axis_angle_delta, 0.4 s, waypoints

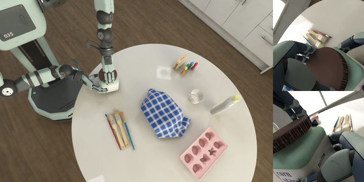R 437 216 60, 33 92 -20, 94 -34 0, 81, tips 13 -4 105, 17 95 100, 4 94 103, -10 93 101. L 448 233 127, 0 1 -100, -89 46 0, 81, tips 12 10 103, 18 -90 104, 3 -89 105, -11 -86 102. Camera 816 17 833, -26 36 -90, 63 77 12

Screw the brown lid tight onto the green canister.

right position: 0.0 0.1 0.0; rotation: -0.43 0.34 -0.84 0.2; gripper: 7.0; thumb: -0.2 2.4 0.1; index: 0.0 -0.8 0.3; middle: -0.1 -1.1 0.2; ring: 0.0 -1.0 0.3
left position: 0.1 0.0 0.0; rotation: -0.01 0.01 -1.00 2.7; gripper: 7.2; thumb: -0.4 -2.5 0.2; index: -0.1 1.6 0.4; middle: 0.1 1.4 0.1; ring: 0.1 0.7 0.1
